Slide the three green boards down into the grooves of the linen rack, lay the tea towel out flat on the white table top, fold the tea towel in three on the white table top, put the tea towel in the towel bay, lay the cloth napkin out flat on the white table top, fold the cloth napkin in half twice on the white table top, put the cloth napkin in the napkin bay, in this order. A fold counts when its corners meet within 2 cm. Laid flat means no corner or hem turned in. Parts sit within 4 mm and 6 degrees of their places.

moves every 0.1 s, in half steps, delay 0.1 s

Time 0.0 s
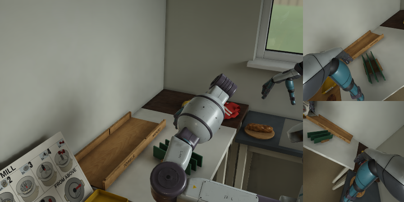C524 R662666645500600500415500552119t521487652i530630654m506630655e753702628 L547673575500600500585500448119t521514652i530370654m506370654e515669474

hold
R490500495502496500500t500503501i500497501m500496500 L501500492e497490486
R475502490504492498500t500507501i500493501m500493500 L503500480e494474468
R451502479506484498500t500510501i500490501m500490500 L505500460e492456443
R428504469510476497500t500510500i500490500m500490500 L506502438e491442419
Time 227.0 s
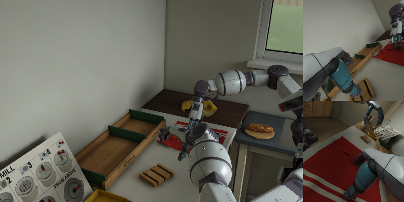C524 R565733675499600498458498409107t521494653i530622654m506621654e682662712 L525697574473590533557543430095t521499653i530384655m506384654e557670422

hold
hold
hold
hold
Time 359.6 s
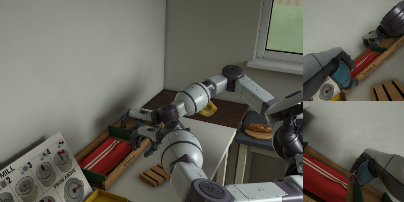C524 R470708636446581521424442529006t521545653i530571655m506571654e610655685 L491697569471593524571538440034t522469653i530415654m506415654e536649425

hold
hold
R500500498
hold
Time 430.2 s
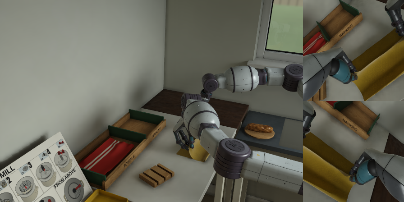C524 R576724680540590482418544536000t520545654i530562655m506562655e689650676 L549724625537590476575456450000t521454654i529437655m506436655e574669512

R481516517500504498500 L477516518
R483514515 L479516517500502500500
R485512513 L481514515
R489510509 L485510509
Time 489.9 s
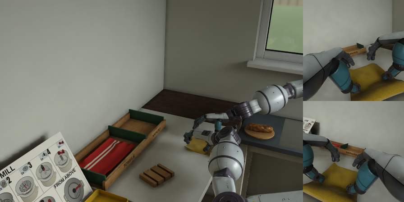C524 R575728658453586479416464540073t521512653i530605655m506605654e731665690 L564728634487586550584536460073t521488653i530396655m505395654e571708483

R537500480 L535500482
R535502482 L537502482
R535500480 L537498482e498500494
R535500480 L537500482
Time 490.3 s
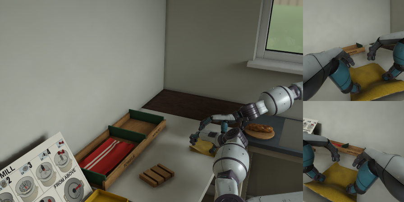C524 R583728654453586479416464540073t521512653i530605655m506605654e738666690 L571728630486586550584536460073t521488653i530396655m505395654e571708481

R535500482 L535500484
R531500486 L531500486
R525500488 L523500490e500498498
R517500491 L517502491
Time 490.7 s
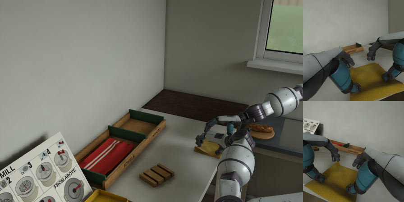C524 R589728651453586479416464540073t521512653i530605655m506605654e744668691 L578728627486586550584536460073t521488653i530396655m505395654e571709480

R510500495 L510500495
hold
L502500500
hold
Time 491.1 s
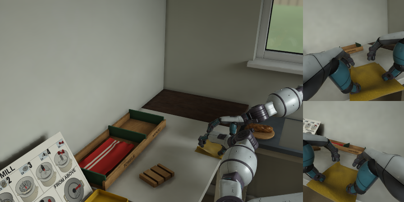C524 R591728650454586479416464540073t521512653i530605655m506605654e745668690 L580728626487586549584536460073t521488653i530396655m505395654e571709480

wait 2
R498500502
R494500502 L498500502
R492500503 L494500504
R490500505 L492500503
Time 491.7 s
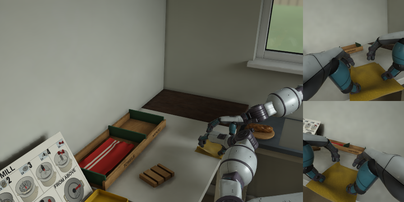C524 R590728650454586479416464540073t521512653i530605655m506605654e744667690 L579728626487586549584536460073t521488653i530396655m505395654e571709480

R487500507 L494500504
R485500507 L494500504
R487500507 L494500504
R490500505 L494500502
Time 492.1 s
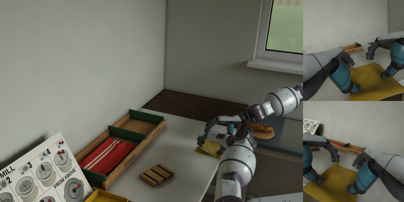C524 R588728652454586479416464540073t521512653i530605655m506605654e742667690 L578728627487586549584536460073t521488653i530396655m505395654e571709481

R492500503 L496500502
R494500502
hold
hold
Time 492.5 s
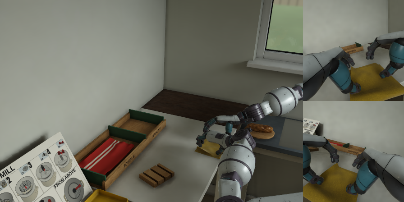C524 R586728652454586479416464540073t521512653i530605655m506605654e740666690 L577728627487586549584536460073t521488653i530396655m505395654e571709481

hold
R500494500 L500490500t500494500i500503500m500504500
R500484500 L498480500t500493500i500507500m500507500e496484502
R500474500 L500468500500502500500t500493500i500510500m500510500
R504468502 L500466500500506502500t500496500i500505500m500505500
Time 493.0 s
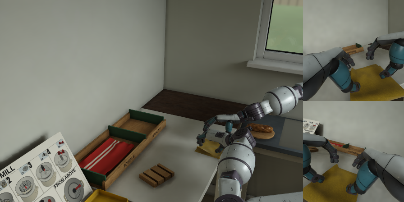C524 R586726652453586479416464540073t521512653i530605655m506605654e741666690 L577726627487586549584536460062t521483653i530401655m505400655e571708481

R510466507 L498470500498512506500t500497500i500504500m500504500
R517470515 L494482498497520508500t500497500
R523478522 L490488497497524508500t500498500i500503500e496478466
R528486524 L486490497497524508500t500500501i500501500
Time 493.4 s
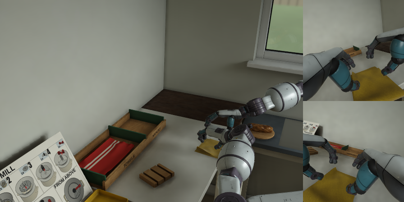C524 R589719655453586479416464540073t521512653i530605655m506605654e745662690 L576721627489586549577539450052t521479653i530406655m505406654e570703477

R530490526 L486492497497524508500t500499500i500501500m500501500
R532494526 L486494497497524508500i500499500
R532500526498496496500 L484494497499524508500
R533500522498490494500 L482494497500524506500
